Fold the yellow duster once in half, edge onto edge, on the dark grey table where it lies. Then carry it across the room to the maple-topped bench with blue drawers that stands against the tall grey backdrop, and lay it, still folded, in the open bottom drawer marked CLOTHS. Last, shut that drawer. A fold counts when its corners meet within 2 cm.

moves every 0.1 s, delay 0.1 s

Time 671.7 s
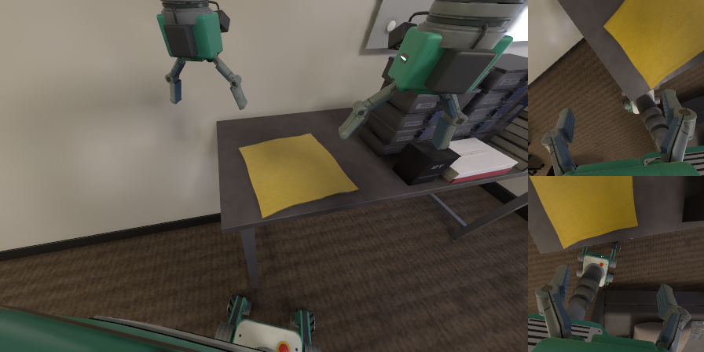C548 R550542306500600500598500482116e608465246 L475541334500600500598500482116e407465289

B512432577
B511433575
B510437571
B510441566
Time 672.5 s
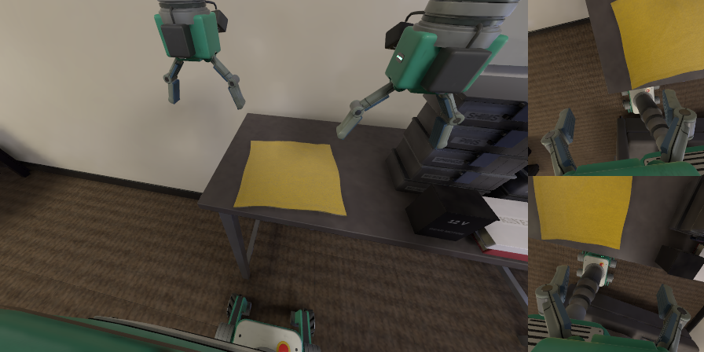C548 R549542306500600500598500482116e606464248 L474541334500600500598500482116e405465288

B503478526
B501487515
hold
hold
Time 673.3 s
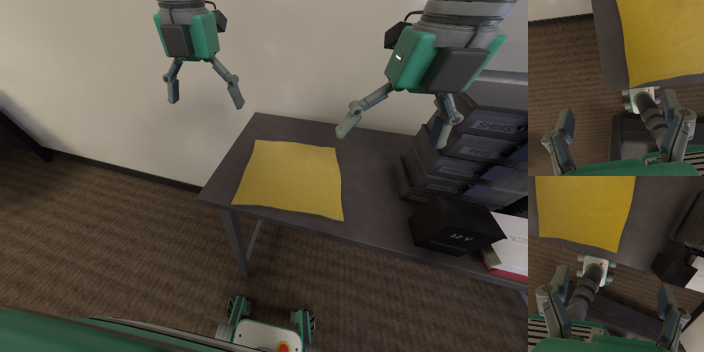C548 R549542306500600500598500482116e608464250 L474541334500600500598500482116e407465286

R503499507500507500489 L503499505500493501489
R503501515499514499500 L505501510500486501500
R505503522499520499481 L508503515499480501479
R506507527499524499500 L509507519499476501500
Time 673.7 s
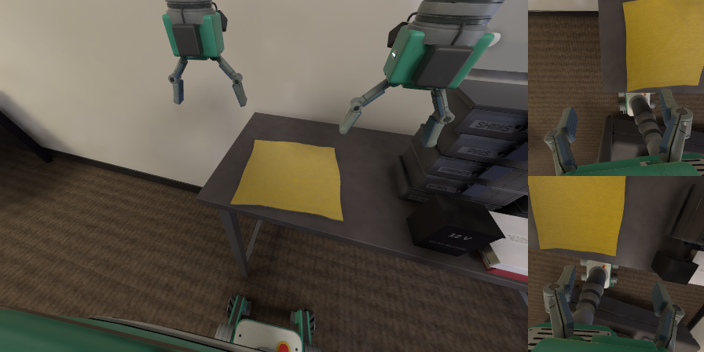C548 R550542311501600499595499468101e606464251 L475541338499600499600501497101e410465287

R507510529499526499490e485506520 L510510520499474502490
R508513530499527499500 L510513520499474502500
R508515530499527499490 L511515520499474502489e526510516
R507517529499527499500 L511518520500473501500e525512517
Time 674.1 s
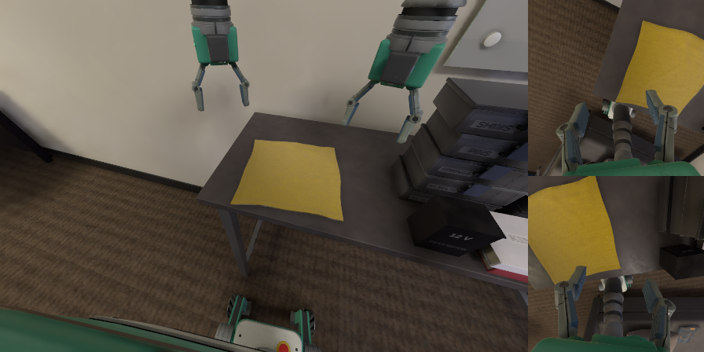C548 R554547324501600496575496434081e600466258 L480546347497600496594504535081e422465291

R506519529499526499490 L510520520500473501490
R507521530499526498500 L510522520500473502500
R507523530499527498496 L510523520499474502497
R507526529499527499500e487522528 L510526520499474501500
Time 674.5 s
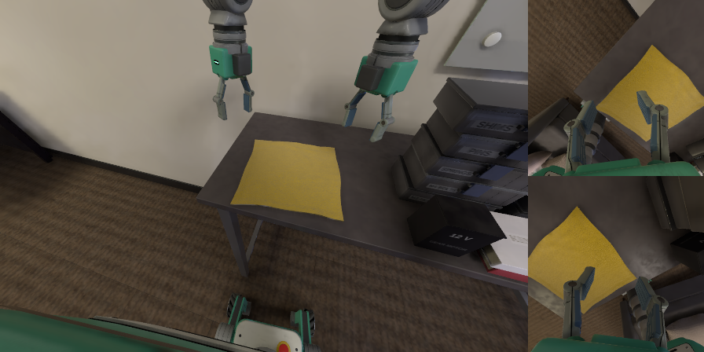C548 R557556337501600493543493410061e592470268 L484556356496600494572507569061e433470297

R507529529499527499500e489526529 L510529521500474501500
R507534528499526499500e488530529 L510535520500475502500
R506539527500524499500e488533529 L509540518500476502500
R505537523500520499500e491532526 L508538515500479501500
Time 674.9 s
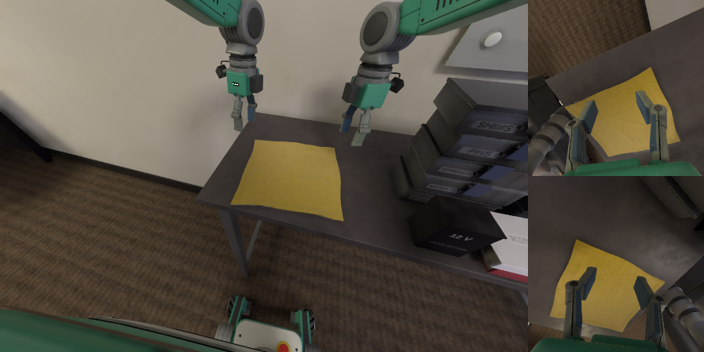C548 R560571350499599490505490401060e586480280 L489570365497599490541510591060e444480305

R504530517500516499500e493528521 L507531512500484500500
R503520510501511499500 L504520507500489500500
R501512505501506499500 L502512502501494500500
R500504502501503500500 L500504500501497500500
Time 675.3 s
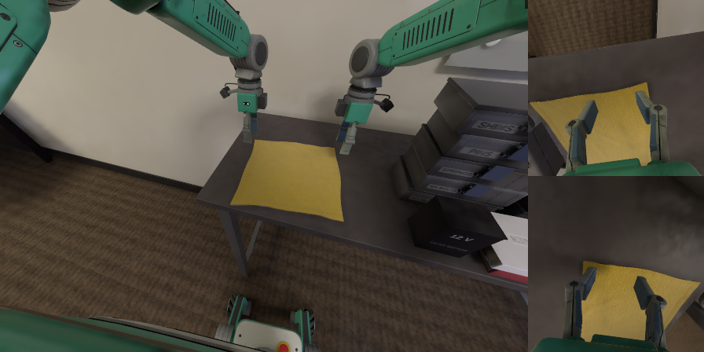C548 R561583357498599489483489402060e583491287 L491583370498599489520511597060e450490310

hold
R500498499500500500500
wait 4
R499498498 L499498498
L498497498
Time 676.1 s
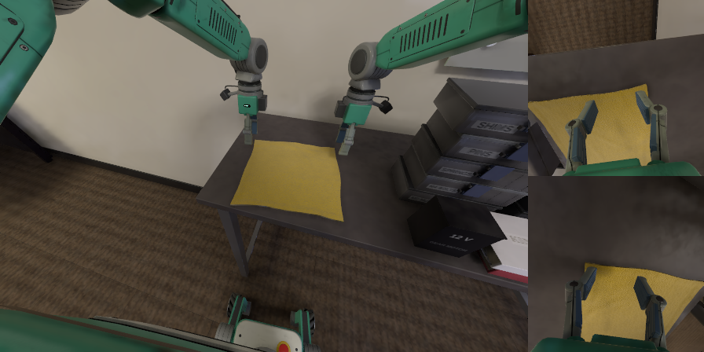C548 R561584357498599490482490402060e583492288 L491584370498599489518511598060e451491311

R499497498
hold
hold
hold
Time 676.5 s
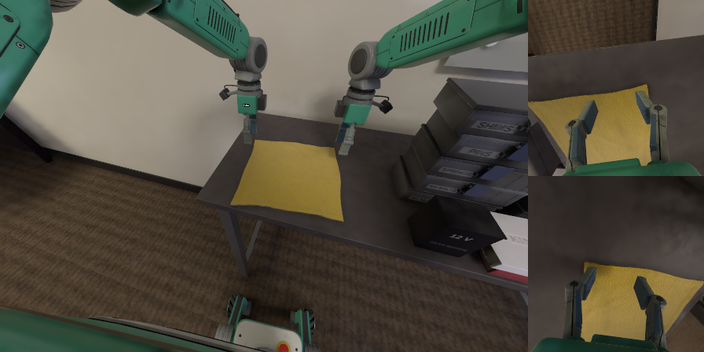C548 R561584357498599490482490402060e583492288 L491583370498599489518511598060e451490311

R498501507502500500494 L504500505502500500494
R495503515504500499482 L509503513505500499481
R494509521506500499500 L512509518506500499500
R494513524507500499470 L512514520506500499470
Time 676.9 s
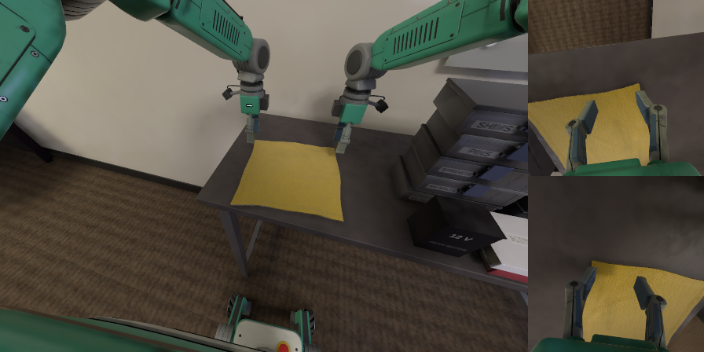C548 R560585362499600493482493402060e581494290 L494585374499600494518506598055e452492312

R495518518505500499500 L510518515505500499500
R497520510503500499500 L506520508504500499500
R499516504 L502516502e501516507
R500509500 L500509500
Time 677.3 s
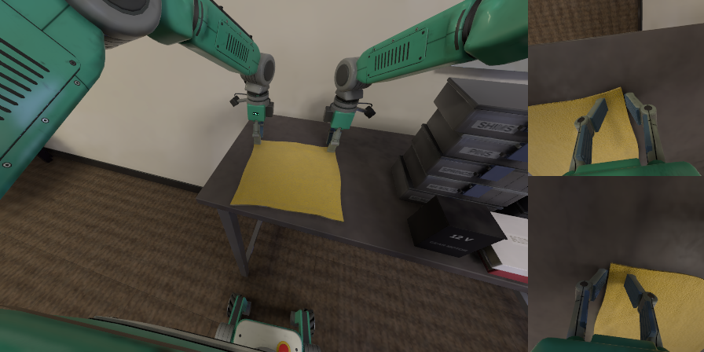C548 R558593369500600499482499402030e577501293 L497593379500600500518501598030e457500314

R500503498501500500500 L499504499
R500501498
hold
hold
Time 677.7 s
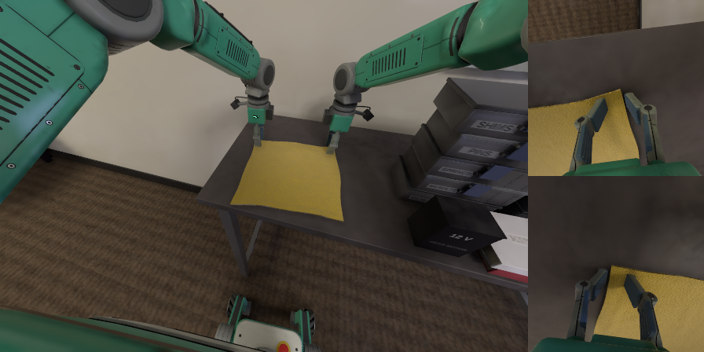C548 R558595369500600500482500402030e577503294 L497595380500600500518500598030e456501315

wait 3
R500502499
L500501499
hold
R500501498500500500493 L499502499500500500492
R500501497 L499501498
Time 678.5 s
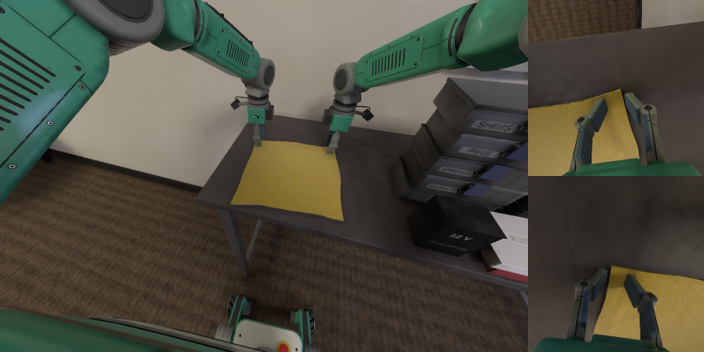C548 R558595369500600500482500402030e577503295 L497595380500600500518500598030e456502316

R499501497500500500485 L499501497500500500490
R499501496 L499501496
R499501495501500500490 L499501495501500500490
R500501495501500500490 L499501495501500500490
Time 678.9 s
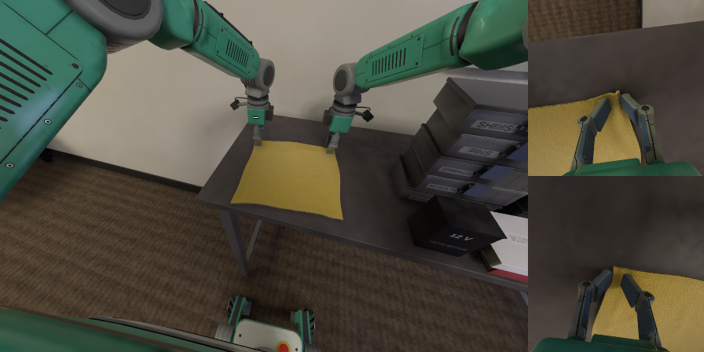C548 R558595368500600500482500402015e577502294 L497595379500600500518500598017e456501315

R500501495500500500493 L499501496500500500491
R499501495499500500490 L499500496500500500495
R499501495500500500490 L498501495
R499501496500500500492
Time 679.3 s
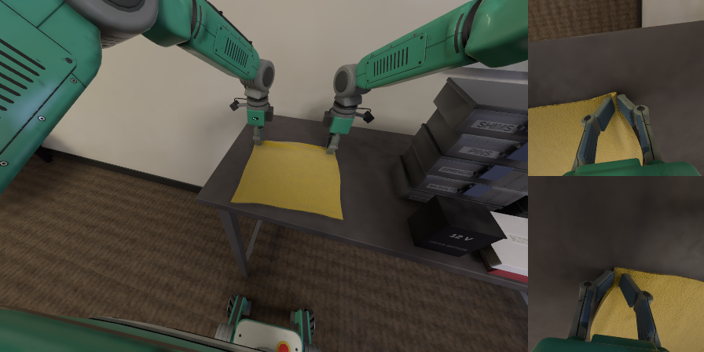C548 R558595367500600500482500402008e577501293 L497595378500600501518499598006e456499314

hold
hold
R500502498500500500495 L499502498499500500490
R500501499500500500495
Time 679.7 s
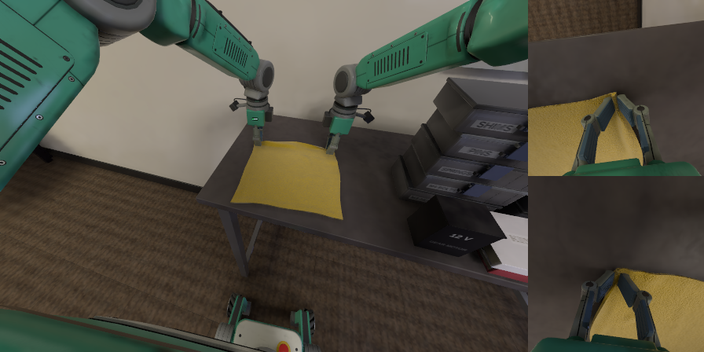C548 R557595366500600500482500402007e577500293 L497595377500600501518499598005e456499314

R500502499
hold
hold
R500497497499500500490 L499497497
R499491496 L499490495
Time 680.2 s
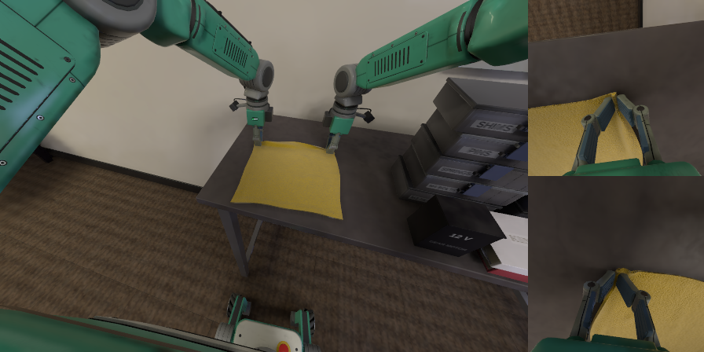C548 R557595367500600501482500402005e577500293 L497595377500600500518500598005e456499315

R498480492 L498479491
R497469487 L498469487
R496463480501500499500 L497463481501500501500
R495464475501500499500 L495464476502500501500
